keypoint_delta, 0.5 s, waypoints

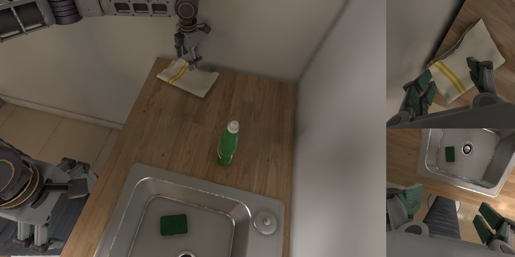R -234 452 81, 0 100 0, -26 0 -97, 112. L -9 641 686, 1 100 1, 56 0 -83, 78. Camera 1625, 1 87 49, 100 -2 0

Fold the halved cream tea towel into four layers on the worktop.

R500500500501500504499500495 L510503505465500501534499501
